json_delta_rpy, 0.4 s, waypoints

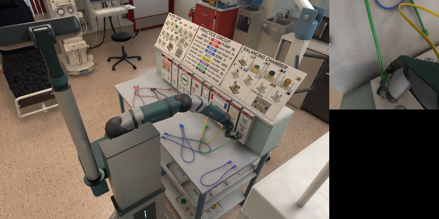R -116 -737 912, -63 -60 -50, 67 -7 -74, 4, tips 16 33 107, 19 58 109, 7 46 63. Base. Camera -675 202 1978, 65 -41 -64, -54 -84 0

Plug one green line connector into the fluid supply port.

{"arm": {"position": {"x": -4.3, "y": -8.2, "z": 5.7}, "rotation": {"roll": -0.1, "pitch": 0.0, "yaw": 0.0}, "grip": 0.00, "thumb": {"thumb_x": 2.2, "thumb_y": 18.9, "thumb_z": -10.5}, "index": {"index_x": 4.2, "index_y": -21.5, "index_z": -15.5}, "middle": {"middle_x": 0.0, "middle_y": 0.0, "middle_z": 0.1}}}
